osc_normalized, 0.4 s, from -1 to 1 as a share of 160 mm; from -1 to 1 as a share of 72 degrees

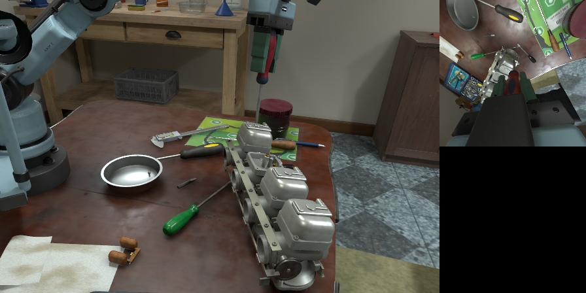R 448 -224 251, -16 -10 -98, 93 32 -19, 32. Camera 26 -741 424, 47 74 -48, 85 -52 3

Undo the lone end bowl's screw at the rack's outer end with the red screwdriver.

[0.023, 0.010, 0.042, -0.044, -0.062, -0.201, 0.53]
